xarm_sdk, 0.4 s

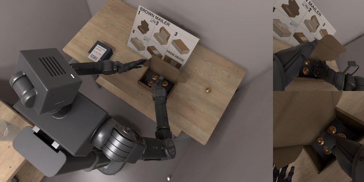R 502 -80 94, 27 90 -35, 51 -44 -74, 25, tips 47 87 62, 23 120 81, 4 129 86, -14 121 83, -33 103 71. L 470 -37 182, 7 -99 -15, -96 -11 27, 26, tips 47 -87 63, 22 -121 81, 4 -130 85, -16 -123 80, -33 -102 74. Base. Camera 75 -285 1200, 26 19 -95, 58 -82 -1
right.set_servo_cartesian([501.9, -80.1, 94.5, -115.7, -35.1, -1.2])
right.set_gripper_position(262)
right.move_thumb(47.2, 87.2, 62.4)
right.move_index(22.6, 120.3, 81.3)
right.move_middle(3.8, 128.9, 85.6)
right.move_ring(-14.4, 121.2, 82.6)
right.move_little(-33.4, 103.4, 71.4)
left.set_servo_cartesian([469.5, -37.4, 182.0, 119.1, -71.9, -24.1])
left.set_gripper_position(272)
left.move_thumb(46.7, -86.9, 62.8)
left.move_index(22.4, -120.9, 81.1)
left.move_middle(3.7, -129.5, 85.0)
left.move_ring(-15.9, -123.0, 79.7)
left.move_little(-33.0, -101.5, 73.9)
base.move(0.0, 0.0, 0.0)

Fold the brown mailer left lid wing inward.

right.set_servo_cartesian([500.2, -80.6, 88.7, -114.3, -33.9, -2.1])
right.set_gripper_position(259)
right.move_thumb(46.3, 86.6, 63.0)
right.move_index(22.5, 120.4, 81.2)
right.move_middle(3.9, 128.9, 85.6)
right.move_ring(-30.4, 125.3, 73.6)
right.move_little(-33.3, 103.5, 71.3)
left.set_servo_cartesian([485.4, -90.2, 184.2, 118.6, -71.9, -21.4])
left.set_gripper_position(275)
left.move_thumb(46.8, -86.8, 62.8)
left.move_index(22.4, -121.9, 80.1)
left.move_middle(3.8, -128.0, 85.9)
left.move_ring(-14.5, -120.8, 81.9)
left.move_little(-33.8, -102.8, 71.7)
base.move(0.0, 0.1, 0.0)
